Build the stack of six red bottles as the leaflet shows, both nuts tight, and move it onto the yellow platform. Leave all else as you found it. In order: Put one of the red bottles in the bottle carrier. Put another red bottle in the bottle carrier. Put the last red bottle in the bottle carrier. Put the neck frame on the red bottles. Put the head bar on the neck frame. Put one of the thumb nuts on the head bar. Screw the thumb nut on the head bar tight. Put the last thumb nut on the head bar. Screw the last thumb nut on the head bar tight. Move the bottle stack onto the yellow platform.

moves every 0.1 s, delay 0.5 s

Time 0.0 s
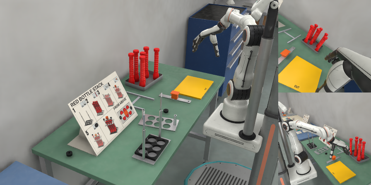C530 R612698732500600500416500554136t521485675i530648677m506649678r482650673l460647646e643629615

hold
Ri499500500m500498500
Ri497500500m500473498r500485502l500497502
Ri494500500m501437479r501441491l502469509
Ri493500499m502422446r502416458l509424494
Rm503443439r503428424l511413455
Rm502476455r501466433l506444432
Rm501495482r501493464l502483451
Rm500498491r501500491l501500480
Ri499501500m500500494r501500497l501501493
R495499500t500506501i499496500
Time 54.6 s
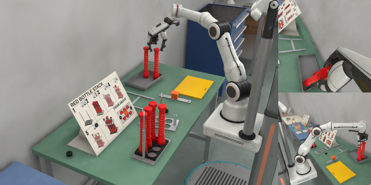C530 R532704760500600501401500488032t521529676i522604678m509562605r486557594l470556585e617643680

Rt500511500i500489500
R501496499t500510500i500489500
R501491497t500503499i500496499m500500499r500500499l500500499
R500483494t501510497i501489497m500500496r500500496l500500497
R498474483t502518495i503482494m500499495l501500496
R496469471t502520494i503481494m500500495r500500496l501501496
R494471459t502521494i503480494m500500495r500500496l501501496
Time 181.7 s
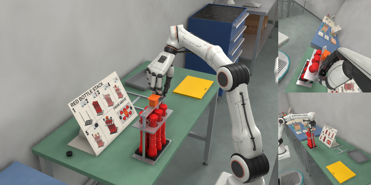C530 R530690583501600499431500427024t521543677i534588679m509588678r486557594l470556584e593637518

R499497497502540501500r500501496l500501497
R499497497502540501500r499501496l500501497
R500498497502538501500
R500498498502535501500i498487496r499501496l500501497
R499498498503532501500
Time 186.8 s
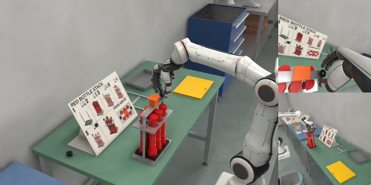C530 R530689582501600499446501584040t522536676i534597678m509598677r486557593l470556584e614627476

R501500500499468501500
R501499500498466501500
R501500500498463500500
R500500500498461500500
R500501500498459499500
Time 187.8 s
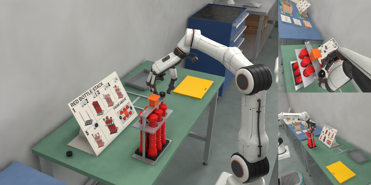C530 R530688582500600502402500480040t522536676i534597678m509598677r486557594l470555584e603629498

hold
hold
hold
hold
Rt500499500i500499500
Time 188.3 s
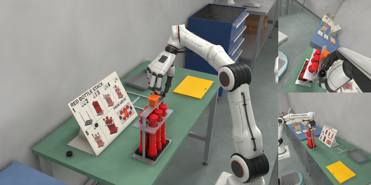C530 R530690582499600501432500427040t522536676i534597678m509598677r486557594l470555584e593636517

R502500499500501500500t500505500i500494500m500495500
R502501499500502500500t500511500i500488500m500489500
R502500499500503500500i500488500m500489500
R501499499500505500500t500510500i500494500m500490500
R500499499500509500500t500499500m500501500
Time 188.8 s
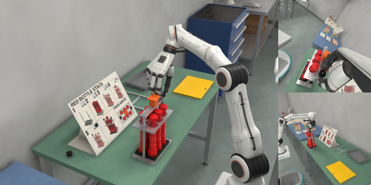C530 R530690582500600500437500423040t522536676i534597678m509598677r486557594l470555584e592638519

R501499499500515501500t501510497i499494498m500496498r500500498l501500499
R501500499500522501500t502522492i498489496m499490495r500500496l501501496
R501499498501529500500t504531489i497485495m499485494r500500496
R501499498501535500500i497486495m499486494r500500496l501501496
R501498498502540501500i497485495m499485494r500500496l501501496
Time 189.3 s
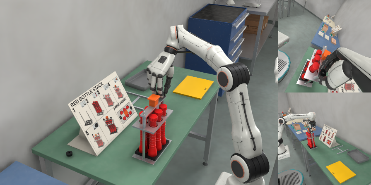C530 R530690582501600500431500427023t521542677i534587679m509588679r486557594l470555584e593637518

R501498499502541501500t504530490r500500496
R501498498502540501500r500501496l500501497
R501498499502537501500r500501496l500500497
R501498499502535500500
R501498499503533500500r499501496l500501497
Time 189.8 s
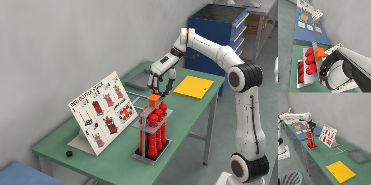C530 R530691582502600498404501471020t521544676i534585678m509588677r486557589l470556580e600631506

R501498499503530500500
R501498499502527500500
R501499499501527499500r500502498l500501499
R501499499501528499500
R501499499501528499500
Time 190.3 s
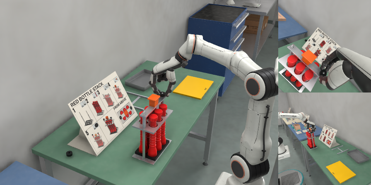C530 R530691582501600497406501535020t520545676i534585678m508588677r486558583l470557575e609627485

R501498499501528499500
R501499499501529499500
R501499499501530499500
R501498500500534498500
R501499500500539498500
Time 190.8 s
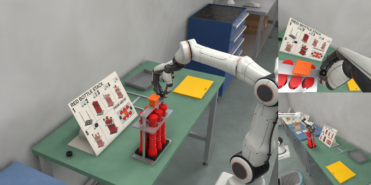C530 R530691582499600499442501582020t521545676i534585678m508588678r486560580l469559573e614627476

R501499500500541498500
R501498499500541498500
R500498499499541498500
R500499500499541498500
R500498500499542499500
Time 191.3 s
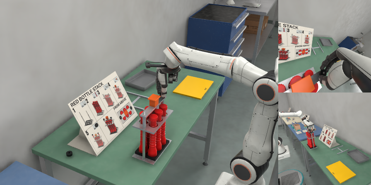C530 R530690582499600500498500600020t521545676i534585678m508588678r486560580l469559573e613627478

R500498499499542499500
R500498499498535499500
R500498499498528499500
R500498499499518500500
R500498499499507500500
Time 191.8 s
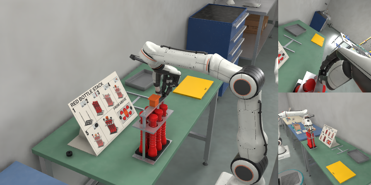C530 R530690582499600501570500572020t521545676i534585678m508588678r486560580l469559573e597628491

Rt505528490i497484494r499501499
hold
Rt504525492i497486495m500486494
R500498498500499500500t501512497i498494498m500493497
R500498498500497500500t499500500i500501500m500501500r501500500
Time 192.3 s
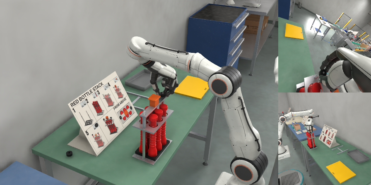C530 R530690582500600501596500528020t521545676i534585678m508588678r486560580l469559573e581635504

R500498498500494500500t500499500i500501500
R501498498499491500500t500499500i500501500m500501500
R501497499499484501500t500498500i500501500m500502500
R501496499500475501500t499496500i500503500m500504500
R502495499501467501500t499491499i499510499m500509499r500498506l501497504
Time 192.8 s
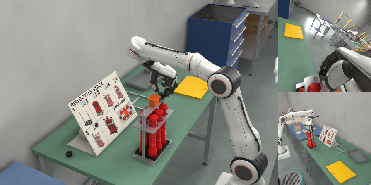C530 R530690582501600500596499529021t521545676i534586678m508588678r485561579l469559573e581635504

R501495499501461501500t500492500i499511499m501506500r499498505l500498504
R501496499501458501500t500496500i499507500m501503500r499500507l501497508
R501497498501457501500i500501500r499499506
R501498498501457501500r500500505l500500505
R501498499501458502500l500500503
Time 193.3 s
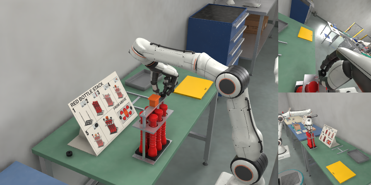C530 R530690582501600499585500552027t521542676i534589679m508592678r486561580l469559573e587632499

R501498500501460502500i500499500r500500503l500500503
R502498500501462502500
R502499499501465502500
R502498500501469502500r500499502l501500501
R501498500501471502500
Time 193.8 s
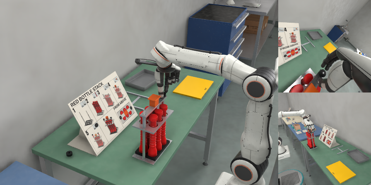C530 R530689582502600499516501599041t521535676i534598678m509597678r486558590l469556582e606627484

R501499500500471501500
R501499500500472501500
R501499501500472502500
R501499501500471502500
R501499501500471501500
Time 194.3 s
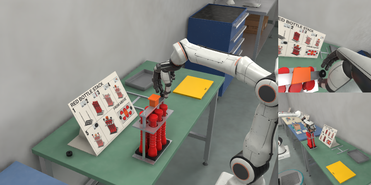C530 R530689582501600499452501588041t521535676i534597678m509597678r486558593l470556584e615627476

R501500501499470501500
R500500501499468500500
R500500501499465500500
R501500500499463500500
R501500500498460500500
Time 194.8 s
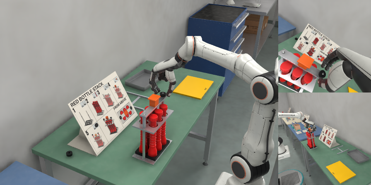C530 R530689582501600500413500550041t521535676i534597678m509597678r486557594l470556585e612627478

R501500500498458500500
R500502501498458500500
R500503500498461499500
R500503500498468499500
R500502500498476499500
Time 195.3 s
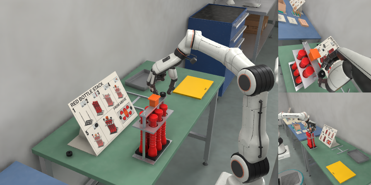C530 R530689582500600501401501488041t521535676i534597678m509597678r486557594l470556585e605628494

R500501499498487499500
hold
hold
hold
hold
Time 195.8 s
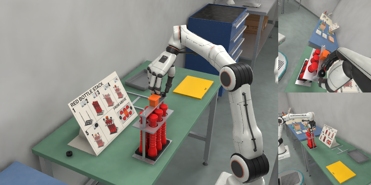C530 R530690583499600501431500427041t521535676i534597678m509597678r486557594l470556585e595635515

Rm500499500
R502500499500501499500t500505500i500494500m500494500
R503500499500503499500t500511500i500489500m500488500
R503499498501503500500t500511500i500488500m500488500
R502498498501504501500t500510500i500495500m500494500
R501498499500509500500t501503499m500498498
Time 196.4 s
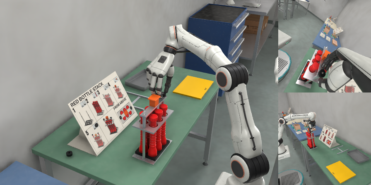C530 R530690582500600499437499423041t521535676i534597678m509597678r486557594l470556585e592638519

R501499499500515500500t502515495i499494497m499492496r500500497l500500497
R501499499500522500500t504525491i498487496m499486494r500500496
R501498498501529501500t504529490i497485495m499485494r500500496l501500496
R501498498501534501500t505529490i497485495m500485494r500500496l501501496
R501498498502537501500t504529490r500500496
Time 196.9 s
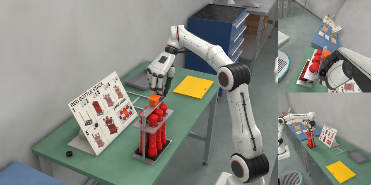C530 R531690582500600500432500427023t520543677i534588679m509588679r486557594l470556585e593636517

R501498498502537501500r500501496l501501497
R501498498502537501500r500501496l500501497
R501498498502537501500
R501498498502536500500r500501496l500501497
R501498498502531500500
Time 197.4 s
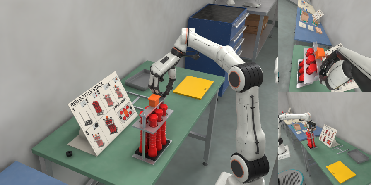C530 R531691582501600498405501469020t521545676i534586678m509586678r486557588l470556580e600631506

R501498499502524501500r500501497l500501497
R501497499502514501500
Rt506529490r499502498
hold
hold
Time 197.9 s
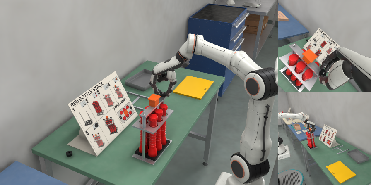C530 R531691582501600498407502537020t520545676i534586678m509586678r486558583l470558575e608627485

hold
hold
R501497500500501499500t507529490i497485495r500501499l500501499
hold
hold
R501497499500507500500
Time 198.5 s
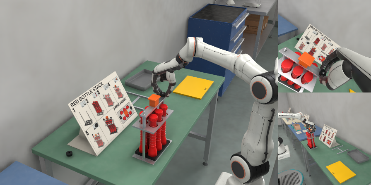C530 R531691582500600500414500552020t519545676i534586678m509586678r485560580l469559573e612627479

R501497499500514500500
R501497499500517500500
R501497500501517500500
R501497500501511500500t508529490
hold
hold
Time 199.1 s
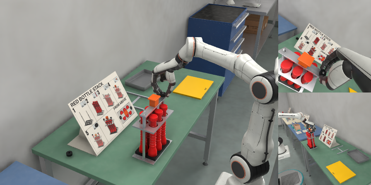C530 R531691582501600500415501553020t520545676i534586678m509586678r486561579l469560572e612627478

R501497500500508500500
R501498499500515500500
R501498499500517500500
R501497499500517499500t509530490m498484493
R501497500500511499500
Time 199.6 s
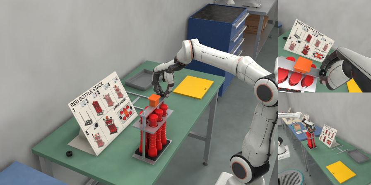C530 R531690582500600500431500572020t519545676i534586678m509586678r486561579l469560572e614627475

hold
Rt511530489m500485493
hold
R501497500500502500500
R501498500500508500500
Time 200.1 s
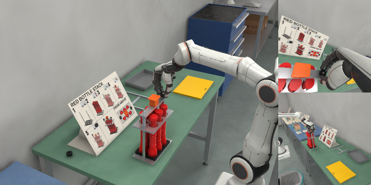C530 R531690582500600499447500585020t519545676i534586678m509586678r486561579l469560572e615627475

R501498499500514500500
R501498499500517500500
R501498499500517499500t512530489
R501497500500511499500
hold
